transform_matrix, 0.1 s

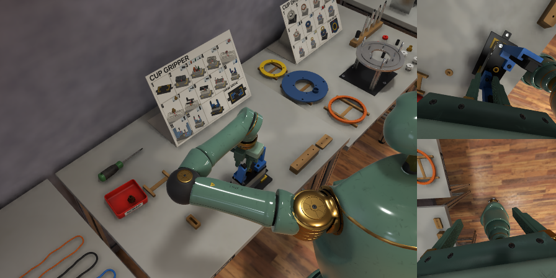R 330 -360 233, 0 0 -100, -77 -64 0, 110. L 401 289 128, 0 0 -100, -72 -69 0, 25. Base. Camera -325 598 1184, 62 -17 -76, -26 -97 0
right matrix: 0.644 -0.765 -0.003 0.330 -0.765 -0.644 0.002 -0.360 -0.003 0.001 -1.000 0.233; gripper: 0.110
left matrix: 0.689 -0.724 0.001 0.401 -0.724 -0.689 0.005 0.289 -0.002 -0.004 -1.000 0.128; gripper: 0.025
base: 0.000 0.000 0.000

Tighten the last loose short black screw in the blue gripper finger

right matrix: 0.644 -0.765 -0.003 0.330 -0.765 -0.644 0.002 -0.360 -0.004 0.001 -1.000 0.233
left matrix: 0.934 -0.357 -0.001 0.400 -0.357 -0.934 0.005 0.290 -0.003 -0.004 -1.000 0.128
